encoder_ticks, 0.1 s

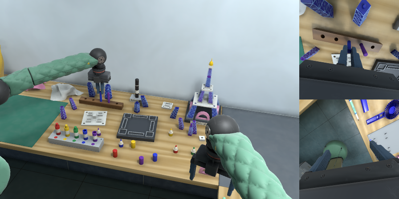R joints -3 115 19 125 -62 87 -141, 537 -442 1049, 0 0 -100, 0 -100 0, 110. L joints 94 37 -88 66 -89 95 -135, 986 323 890, 0 0 -100, 27 -96 0, 11. Torso joints 482. Base. Camera -110 -560 1767, 74 39 -55, 48 -87 3
2013,3352,2259,3469,1346,3041,443,110,3114,2465,1047,2796,1035,3125,514,11,482,0,0,2048

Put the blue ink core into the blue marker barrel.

2013,3351,2259,3469,1346,3041,444,110,3116,2464,1047,2795,1035,3128,513,0,482,0,0,2048
